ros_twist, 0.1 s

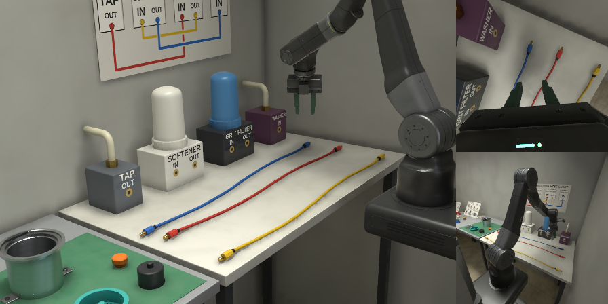R 556 -158 165, 10 -19 -98, -86 -51 1, 40. Camera -518 1388 640, 65 -70 -31, -74 -67 -3

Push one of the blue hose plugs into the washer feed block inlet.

twist: {linear: {x: 0.105, y: -0.128, z: -0.208}, angular: {x: -0.18, y: -0.07, z: -1.03}}
gripper: {position: 0.040}
